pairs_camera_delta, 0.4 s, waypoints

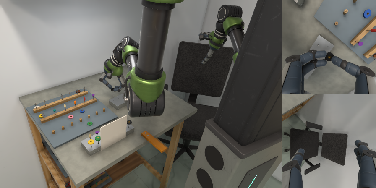R 326 -239 1073, -21 12 97, 0 -99 12, 126, tips 0 -75 146, 12 74 147, -12 74 147. L -134 -22 993, -9 83 55, -97 -20 14, 10, tips 0 14 128, 12 -14 131, -12 -12 131. Base. Camera 629, 9 -83 -55

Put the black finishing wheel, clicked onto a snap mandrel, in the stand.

R: position x=+0 y=+0 z=+0 rotation rx=+0.1 ry=+0.0 rz=+0.0 thumb thumb_x=+0 thumb_y=+0 thumb_z=+0 index index_x=+0 index_y=+0 index_z=+0 middle middle_x=+0 middle_y=+0 middle_z=+0 | L: position x=+1 y=+7 z=+2 rotation rx=+0.1 ry=+0.1 rz=-0.1 grip=-10 thumb thumb_x=+0 thumb_y=-9 thumb_z=-5 index index_x=+0 index_y=+10 index_z=-5 middle middle_x=+0 middle_y=+7 middle_z=-4 | base forward=+0 left=+0 turn_left=+0.0
